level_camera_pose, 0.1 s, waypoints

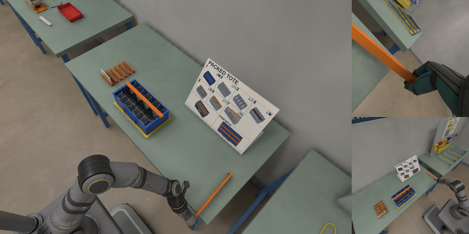R 62 1009 101, 1 99 -12, 63 -10 -77, 0, tips 12 38 103, 17 44 105, 4 42 104. Base. Camera 1031, 0 85 52, 100 0 0
R515752275501599488563490423000t500500500i500500500m500500500 B500500500

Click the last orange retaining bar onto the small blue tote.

R516752275506599486564485424000t502506498i500495498m500498500 B501500500
